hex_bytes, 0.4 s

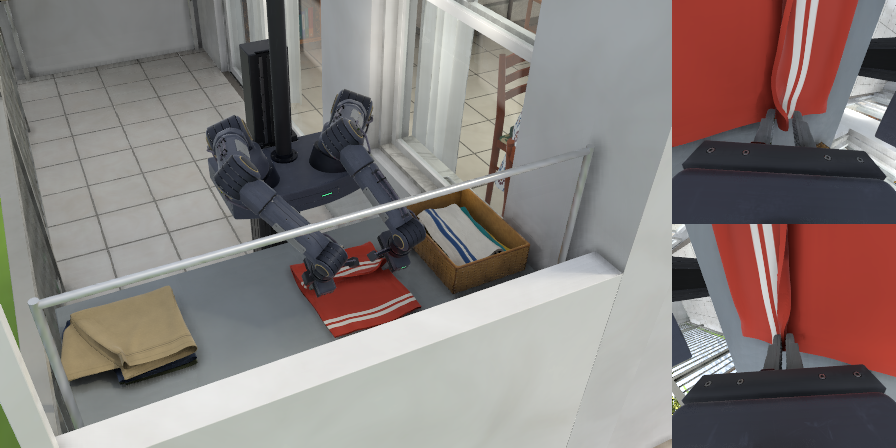R -72 1310 1449, -24 83 51, 36 56 -75, 5. L 135 1309 1547, -24 83 50, -37 -55 75, 25. Base. Camera 2143, 0 60 80, 100 0 0

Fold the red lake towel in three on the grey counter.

7F47F27CB73B8077F38AD80D8087C68AA7F77F78C4800800800
